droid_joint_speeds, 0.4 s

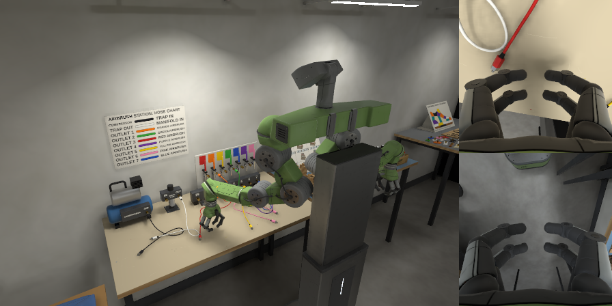R joints 102 -41 86 73 105 165 7, 16 -511 195, 0 0 -100, 100 -8 0, 25, tips 18 -21 131, 18 21 130, -18 21 131, -18 -21 131. L joints 24 -40 95 30 32 -102 112, 399 340 41, 0 0 -100, 25 -97 0, 25, tips 19 20 131, 18 -21 131, -18 -21 130, -18 20 130. Torso joints 829. Base. Camera -710 814 982, 81 -43 -39, -48 -88 -3

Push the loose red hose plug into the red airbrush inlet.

[0.00, -0.02, 0.03, -0.02, 0.00, 0.00, 0.00, 0.80, 0.000, 0.000, 0.000, 0.000, 0.000, 0.000, 0.000, 0.000, 0.000, 0.000, 0.000, 0.000, 0.09, 0.00, 0.00, 0.10, 0.05, -0.12, -0.35, 0.80, 0.000, 0.000, 0.000, 0.000, 0.000, 0.000, 0.000, 0.000, 0.000, 0.000, 0.000, 0.000, -0.004, 0.000, 0.000, 0.000]
